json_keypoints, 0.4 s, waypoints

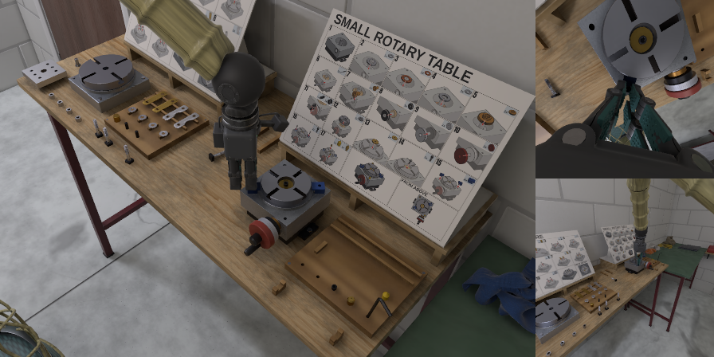R 658 -476 968, 1 1 -100, -78 -63 -1, 9. Base. Camera 181 -946 1650, 53 45 -71, 65 -76 0
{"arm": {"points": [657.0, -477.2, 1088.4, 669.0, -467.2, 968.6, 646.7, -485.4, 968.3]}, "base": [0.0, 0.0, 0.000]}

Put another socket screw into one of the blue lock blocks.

{"arm": {"points": [659.1, -474.8, 1087.0, 668.8, -469.3, 967.1, 651.5, -479.3, 967.0]}}
